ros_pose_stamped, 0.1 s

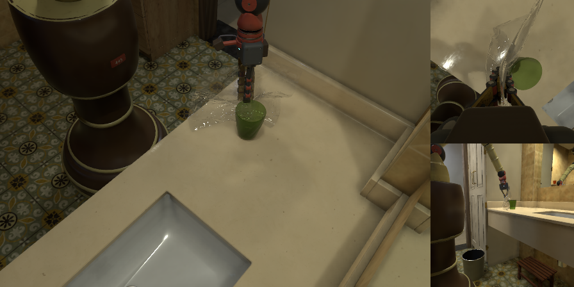R 661 104 878, 16 -12 -98, 75 -63 20, 1. Camera 1045 -508 1623, -37 46 -81, 75 66 3
pose: {position: {x: 0.6611, y: 0.1042, z: 0.8782}, orientation: {x: 0.901, y: 0.422, z: 0.047, w: 0.090}}
gripper: {position: 0.0014}

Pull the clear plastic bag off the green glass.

pose: {position: {x: 0.6611, y: 0.1046, z: 0.8854}, orientation: {x: 0.901, y: 0.422, z: 0.047, w: 0.089}}
gripper: {position: 0.0000}
